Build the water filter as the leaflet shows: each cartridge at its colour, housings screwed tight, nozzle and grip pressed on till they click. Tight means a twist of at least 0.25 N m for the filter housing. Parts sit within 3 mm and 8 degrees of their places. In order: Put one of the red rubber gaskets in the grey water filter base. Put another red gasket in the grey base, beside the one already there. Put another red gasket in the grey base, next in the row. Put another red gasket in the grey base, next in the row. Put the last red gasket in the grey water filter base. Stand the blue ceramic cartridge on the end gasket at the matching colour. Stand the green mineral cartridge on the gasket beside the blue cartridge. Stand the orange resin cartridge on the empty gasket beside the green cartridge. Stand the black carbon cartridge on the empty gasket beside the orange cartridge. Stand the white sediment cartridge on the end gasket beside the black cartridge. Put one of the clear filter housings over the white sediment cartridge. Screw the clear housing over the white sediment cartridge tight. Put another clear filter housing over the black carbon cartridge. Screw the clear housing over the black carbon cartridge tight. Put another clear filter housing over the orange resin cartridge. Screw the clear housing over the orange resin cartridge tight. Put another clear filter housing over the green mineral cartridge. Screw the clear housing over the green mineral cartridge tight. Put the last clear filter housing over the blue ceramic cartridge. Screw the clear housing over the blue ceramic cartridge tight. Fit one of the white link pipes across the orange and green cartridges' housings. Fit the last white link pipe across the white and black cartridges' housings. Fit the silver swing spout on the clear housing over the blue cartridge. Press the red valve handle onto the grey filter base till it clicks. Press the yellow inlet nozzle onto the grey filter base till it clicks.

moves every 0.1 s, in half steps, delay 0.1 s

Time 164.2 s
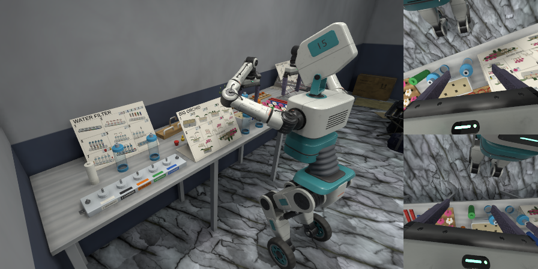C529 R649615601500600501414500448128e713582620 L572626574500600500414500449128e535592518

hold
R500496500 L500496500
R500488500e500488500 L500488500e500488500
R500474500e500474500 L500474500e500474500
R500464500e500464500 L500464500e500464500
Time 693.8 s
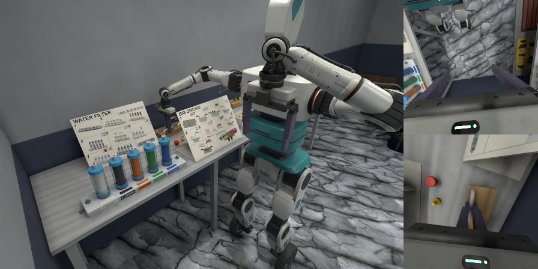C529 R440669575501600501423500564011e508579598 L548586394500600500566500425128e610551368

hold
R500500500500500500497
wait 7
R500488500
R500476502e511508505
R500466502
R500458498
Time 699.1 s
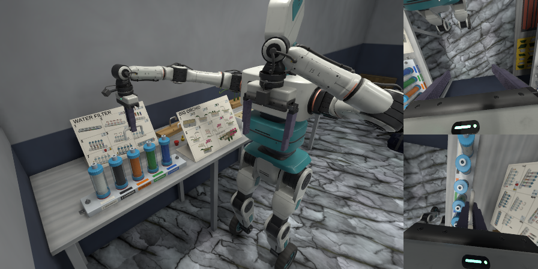C529 R418614471501600500432500574011e470561524 L548586394500600500566500425128e610551368

R527506472
R529506470
R527510474
R522514479
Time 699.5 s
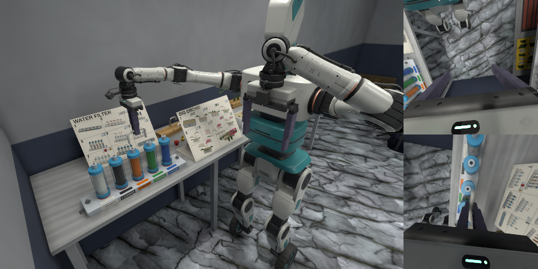C529 R424616465501600500432500574011e470562524 L548586394500600500566500425128e610551368

R511516491
R504516498
R500510500
hold
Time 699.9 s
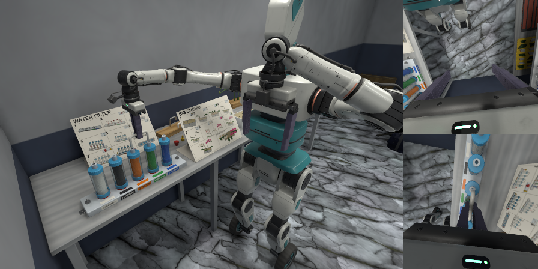C529 R425619464501600500432500574011e469564524 L548586394500600500566500425128e610551368

hold
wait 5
R500504500
R500510500
R500514500
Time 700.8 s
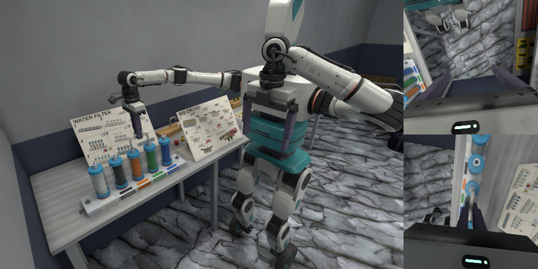C529 R425620463501600500432500574011e469564524 L548586394500600500566500425128e610551368

R498514500
R498514500
R500514502
R500516502
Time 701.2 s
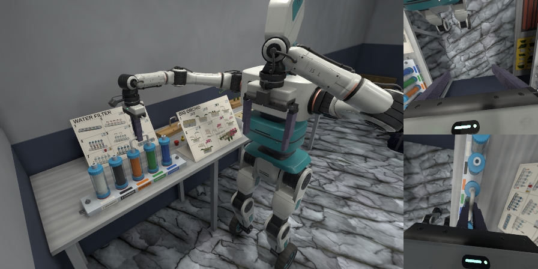C529 R425623463501600500432501574011e469565524 L548586394500600500566500425128e610551368

R500516500
R500514500
R500514500
R500514500
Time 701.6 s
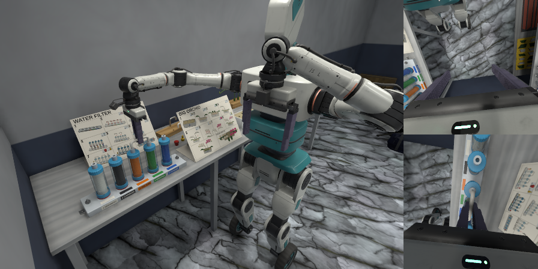C529 R425625463501600500432501574011e469567525 L548586394500600500566500425128e610551368

R500518500
R500520500
hold
R498520502502500500500
